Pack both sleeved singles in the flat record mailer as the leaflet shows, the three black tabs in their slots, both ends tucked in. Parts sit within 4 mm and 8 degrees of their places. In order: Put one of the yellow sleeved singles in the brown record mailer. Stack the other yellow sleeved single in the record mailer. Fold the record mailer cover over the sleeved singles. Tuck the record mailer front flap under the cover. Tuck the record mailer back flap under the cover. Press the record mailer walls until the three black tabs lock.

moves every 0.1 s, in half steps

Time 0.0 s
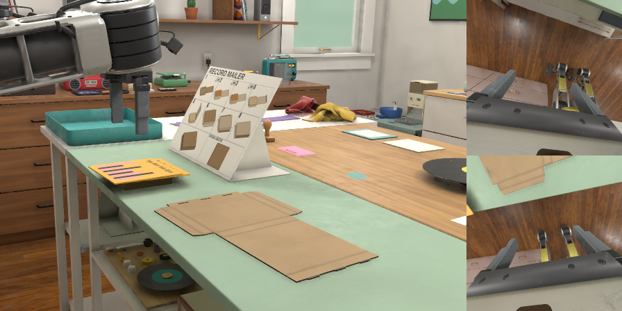C513 R457546491500600500552500415110e469504421 L383536532500600500552500415110e311481534

hold
L501502502
L506506503501504497500
L516512510503512494500
L527520517505518488500
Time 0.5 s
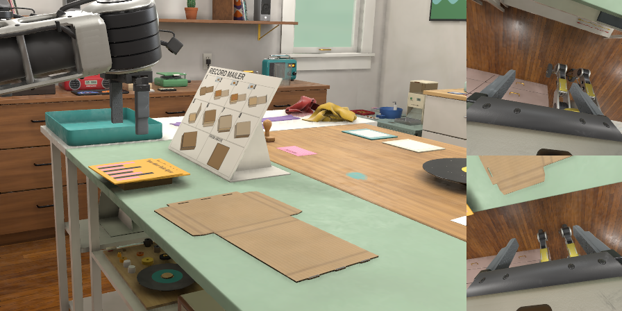C513 R457546491500600500552500415110e469504421 L385538533502600501549500413110e311481535

L538526525508524485500e507536526
L549532529510530479500e508550532
L558538533514536475500e509556531
L565542534519540472500e507564530
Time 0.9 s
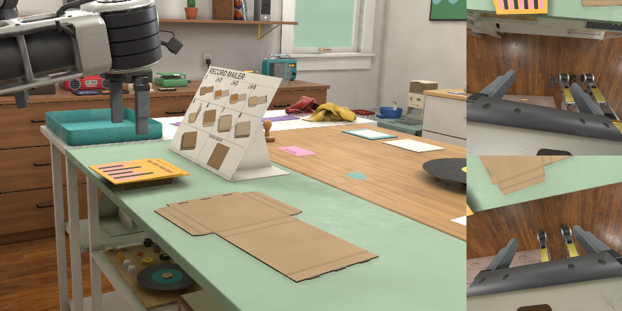C513 R457546491500600500552500415110e469504421 L394544539517598506529501404110e313491541

L570542536522544468500e506574529
L573540536525546465500e501586524
L571538537530544462500e498594517
L565536538537542463500e492600511
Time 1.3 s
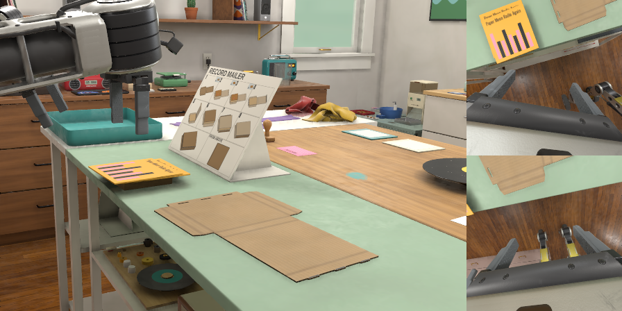C513 R457546491500600500552500415110e469504421 L409553547543589513499515401110e314507546

L559530539541540463500e486604498
L548526540545536465500e480604488
L535522541550530467500e476600476
L518520540553524472500e471596466
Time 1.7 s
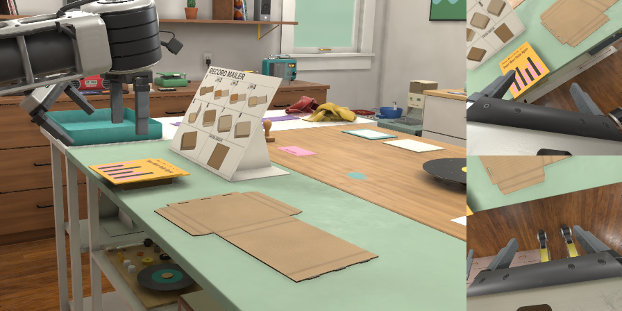C513 R457546491500600500552500415110e469504421 L419559555568569524482548414110e310528544

L502516539556520478500e468588456
L490514537557516484500
L481514532555512489500
L474512529554508495500
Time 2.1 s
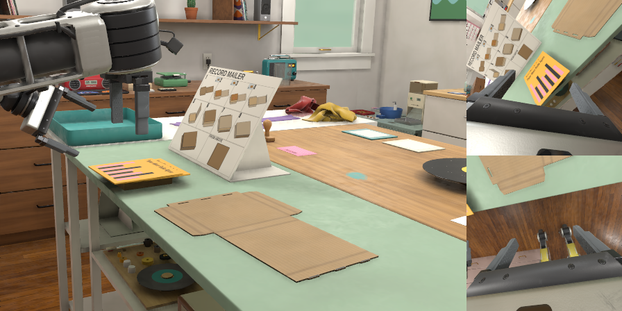C513 R457546491500600500552500415110e469504421 L418563563579547539480580444110e303544534

L468512526549504499500
L467512519544502502500
L469510514538502503500
L473508509530500505500e483526459
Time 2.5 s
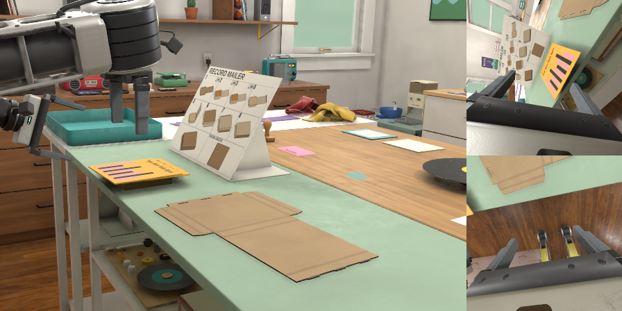C513 R457546491500600500552500415110e469504421 L411565567580533549478594473110e297551524

L479506507521500505500
L487504505513500502500
hold
hold
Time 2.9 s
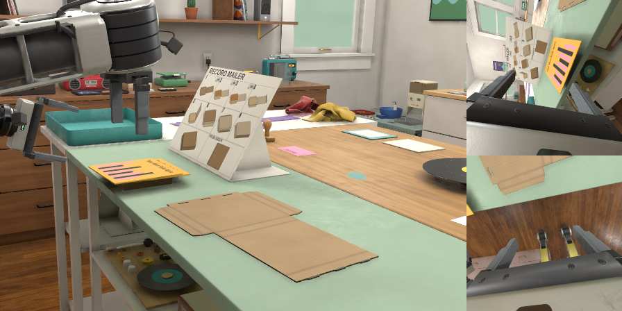C513 R457546491500600500552500415110e469504421 L408566569580529553476596484110e295553520

L500500500500500500500
hold
L500500500500500500497
L502506499
L505512502500500500491
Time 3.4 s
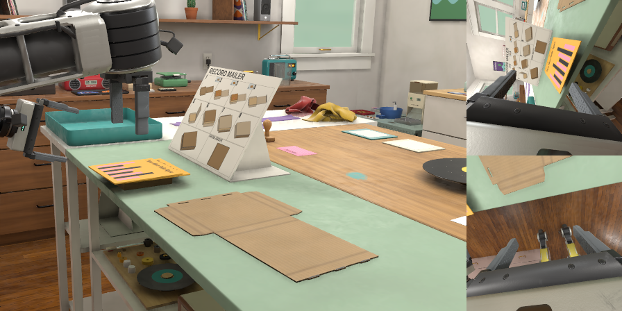C513 R457546491500600500552500415110e469504421 L409567568580529553476596484098e295554520

L508524507
L512536510500500500491
L515546512
L520548512500498500495
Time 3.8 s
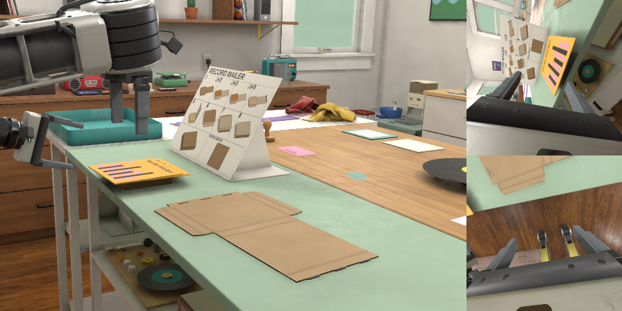C513 R457546491500600500552500415110e469504421 L411575571580529553476596484084e298558519

L523546515
L527544522500500500500
L524534521
L519520515
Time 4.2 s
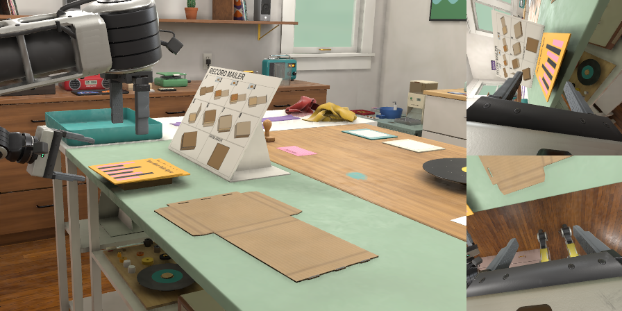C513 R457546491500600500552500415110e469504421 L417583575580529553476596484084e305564520

L513508507
hold
hold
hold
L507504505
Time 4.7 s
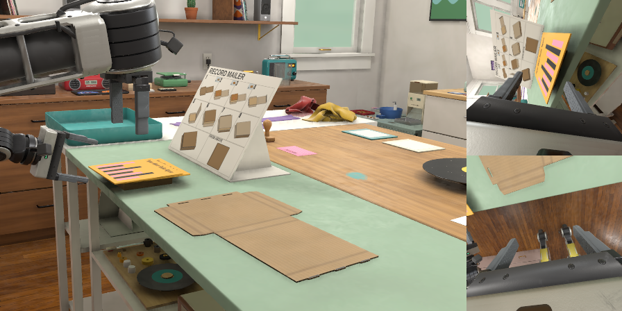C513 R457546491500600500552500415110e469504421 L418583575580529553476596484084e307565521

L518508513500502500500
L526510520
L530508523500504500500
L527508522
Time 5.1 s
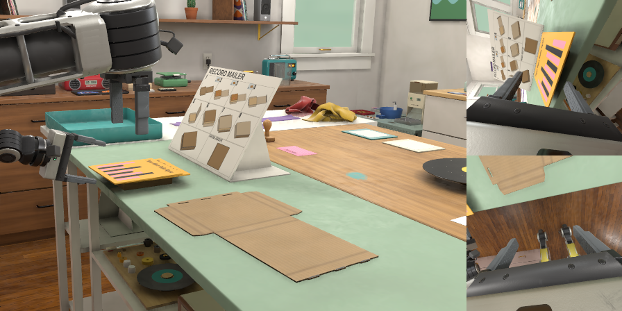C513 R457546491500600500552500415110e469504421 L423585579580529552476596484084e311565525

L524506519
L522504516
L521500514
L517500511
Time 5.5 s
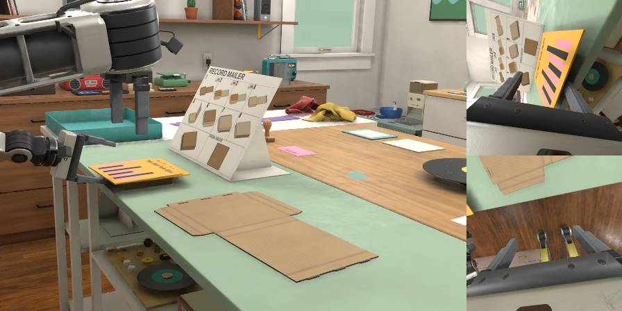C513 R457546491500600500552500415110e469504421 L428586583581529551476596484084e316565528

L514500509
hold
hold
hold
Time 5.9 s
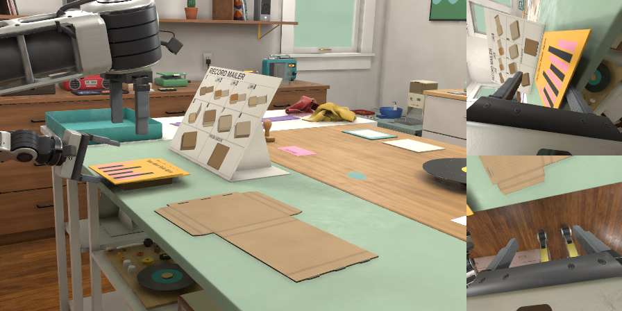C513 R457546491500600500552500415110e469504421 L430586584581529551476596484084e318565529

hold
L497490499500500500495
L497480499500500500460
L495472498500500500460
L494468497500500500460
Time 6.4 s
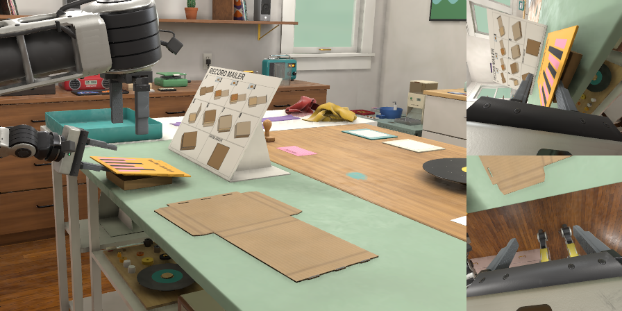C513 R457546491500600500552500415110e469504421 L429583584581529551476596484044e317563530

L492464497500500500460
L495462494500500500464
L504462491
L521470489
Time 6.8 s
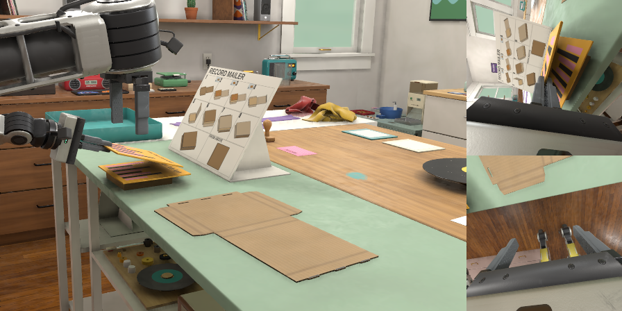C513 R457546491500600500552500415110e469504421 L428575582581529552475596484003e315559533

L549488481
L573508471
L588522461e587566477
L591528455
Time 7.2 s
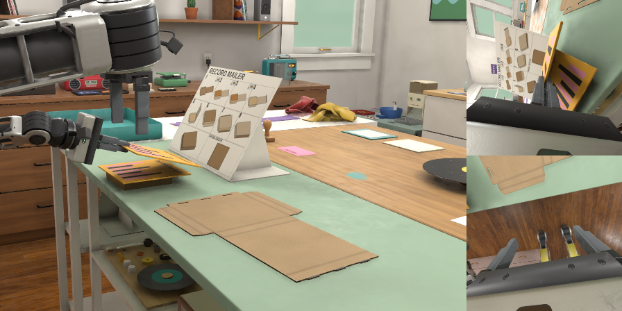C513 R457546491500600500552500415110e469504421 L439575578580529552475596484003e328568532

L591526446
L587520441500498500500
L582512433
L578506425
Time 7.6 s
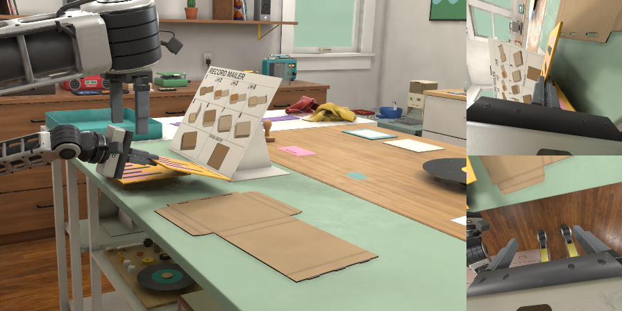C513 R457546491500600500552500415110e469504421 L459580566580529552475596484003e347578523

L570506418
L563506413
L557502410
L551496408
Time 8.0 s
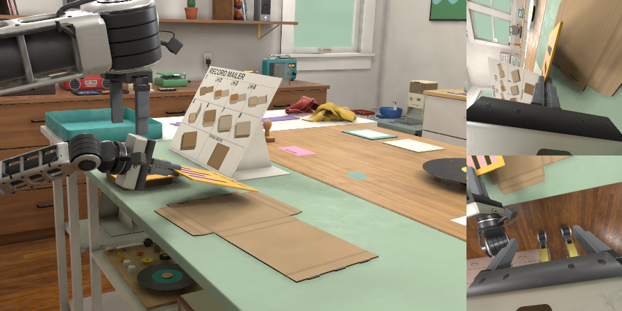C513 R457546491500600500552500415110e469504421 L475581546580529552475596484003e361583512

L541490405500498500500
L529488404
L520502422
L516518449
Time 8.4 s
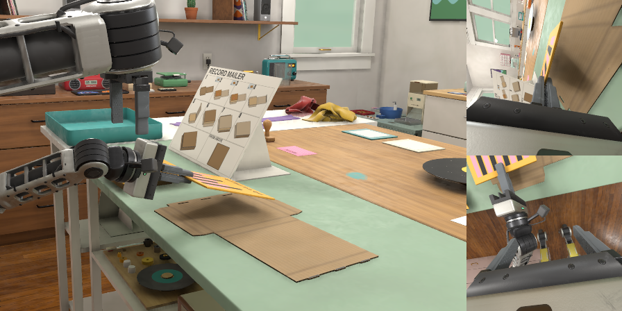C513 R457546490500600500552500415110e469504421 L482579527579530553475596484003e369585499

L510524477
L505520493
L500514500
hold
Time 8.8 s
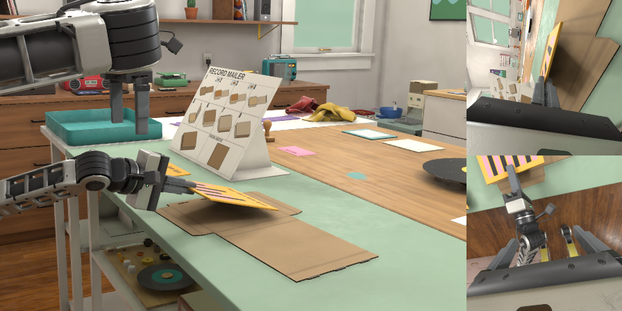C513 R457546491500600500552500415110e469504421 L483584524579530553475596484003e370586497

L500500500
hold
R502500499
R506500490 L501502502
R515500477 L502506504
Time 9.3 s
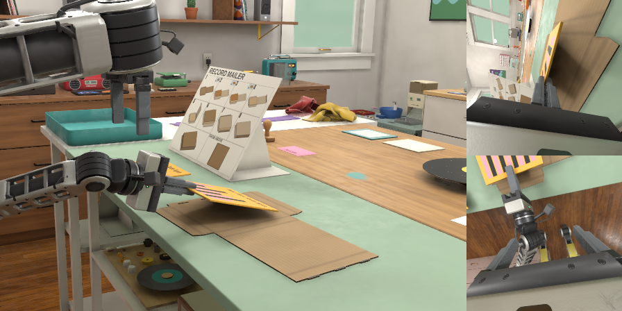C513 R458546489500600500552500415110e469504420 L483584525579530553475596484003e370586497

R532500457 L502510504500502500500
R546498438 L503514505498502501515
R553498425 L505514506496502509500
R555498420 L505512506489502517519
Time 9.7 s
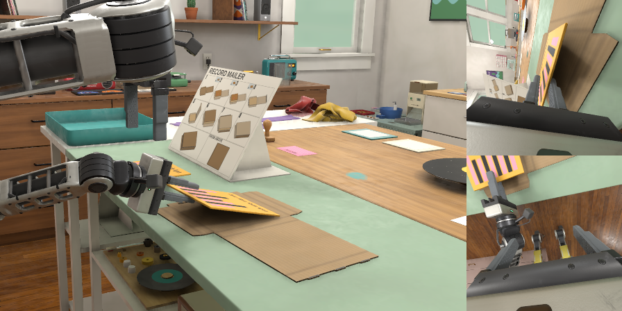C513 R468546476500600500552500415110e475505407 L484587526579534551471594482030e370586498

R555502420 L505508506483500524500
R557502423 L505508504482500530508
R556502426 L505508502482500530500
R554500427 L506508503482500530508
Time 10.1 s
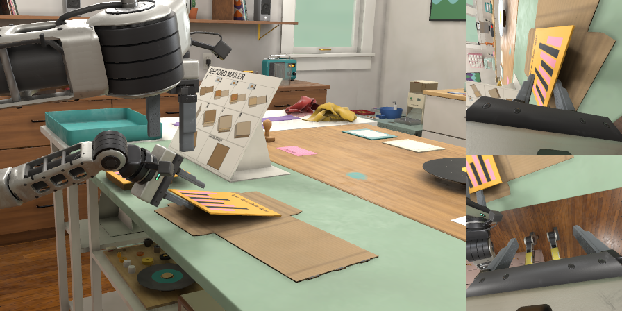C513 R478546461500600500552500415110e478507391 L485588527571553546455585471038e377582501

R551498429 L506508503480500531500
R548498432 L506508503480500531504
R537498449 L504512503482500530500
R522498468 L501514502482500530500
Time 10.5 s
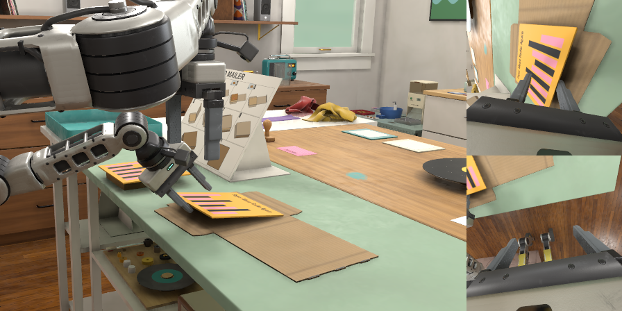C513 R489546447500600500552500415110e478508378 L486591527555576536436565459050e388575503

R511500487 L501516502480500531500
L500518500481500528500
R500500500 L499516498483500524500
L499512498488500520500
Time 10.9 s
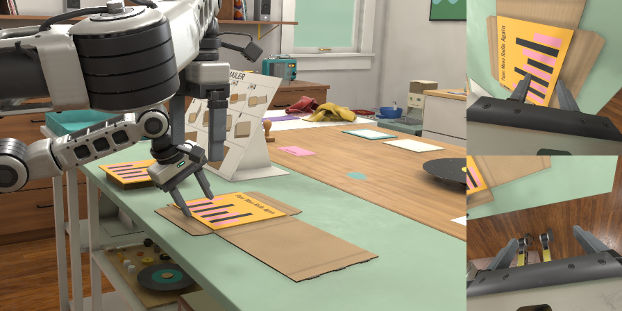C513 R489546446500600500552500415110e478508377 L486594527539589525425546452050e396568504

L500506500492500511500
L500502500497500504500
hold
hold
L495498498
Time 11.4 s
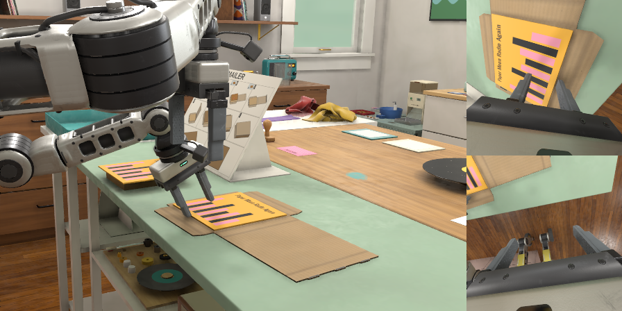C513 R489546446500600500552500415110e478508377 L486595527536591523424542451050e398565504

L486494494
L476480488
L468464487502500499500
L455456505505500493500
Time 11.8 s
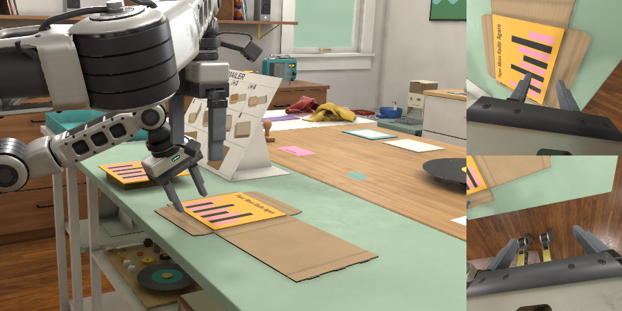C513 R489546446500600500552500415110e478508377 L482591525536590523424543451050e395568505

L441460530509500486500e447536516
L425474559513500477500e418550524
L414488578517500473523e391554529
L405494586520500469500e371550529
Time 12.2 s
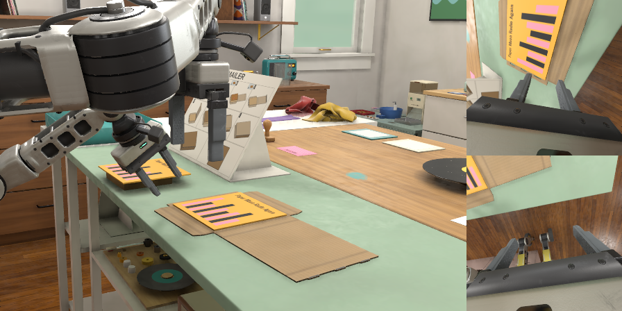C513 R489546446500600500552500415110e478508377 L467585536549581531432558456058e379578509

L402494585519500468526e361540523
L402494585520502469500e357528516
L405492586520502469500
L405490586522500468500
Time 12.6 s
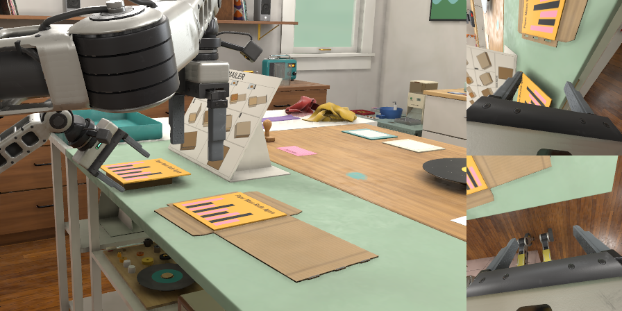C513 R489546446500600500552500415110e478508377 L446583554566562541447578467084e349584513

L404488584521498467500e365492491
L404488584519500468500e374482487
L408492584518500470500
L432500573517500476500
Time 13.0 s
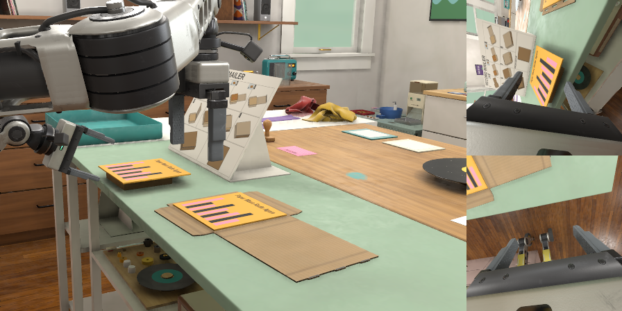C513 R489546446500600500552500415110e478508377 L426581571578539549467592479084e322580511

L462510558513500482500
L490516537
L507516517503498496500
L509508504
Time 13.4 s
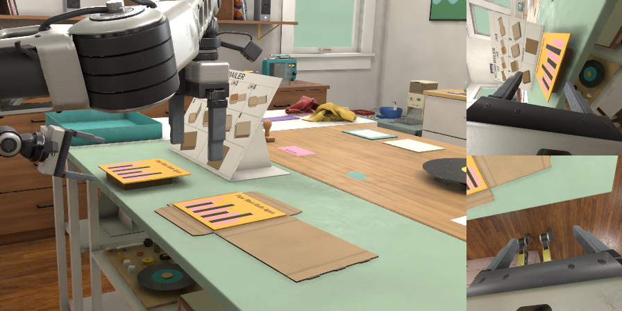C513 R489546446500600500552500415110e478508377 L421583580581529551475596485084e317577513

hold
hold
L507504505
L517506511
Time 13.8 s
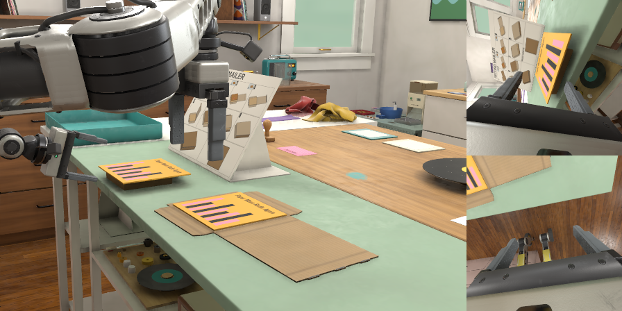C513 R489546446500600500552500415110e478508377 L423584581581529551475596485084e318577513

L526510516
L529510517
L527508513
L524504512
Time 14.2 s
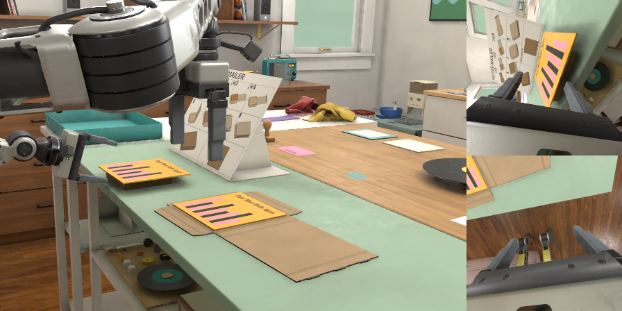C513 R489546446500600500552500415110e478508377 L429586584581529551475596485084e323578516

L522502511
L518500513
L514500509
L510502506e513504500
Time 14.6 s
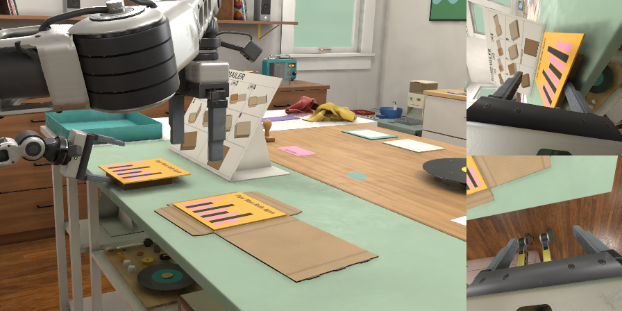C513 R489546446500600500552500415110e478508377 L432586586581529551475596485084e328578519

hold
hold
hold
L498492501500500500494
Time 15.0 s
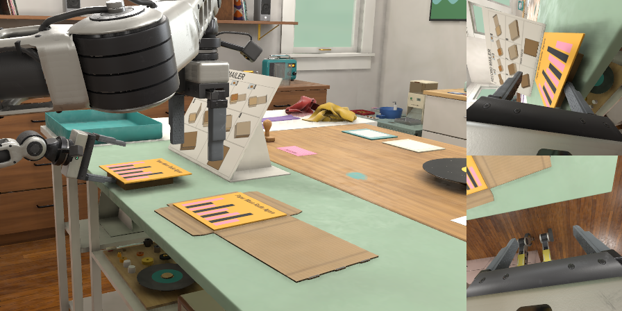C513 R489546446500600500552500415110e478508377 L433586586581529551475596485084e329579518

L496482502500500500460
L495474503500500500460
L493470499500500500460
L492466497500500500462
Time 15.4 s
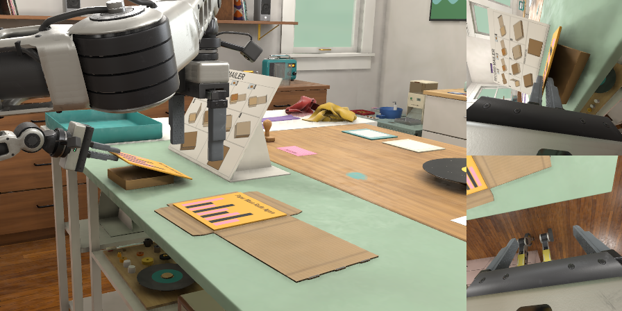C513 R489546446500600500552500415110e478508377 L431581586581529551475596485004e328577519

L493460495
L497454486
L502450470
L508448442e516522474
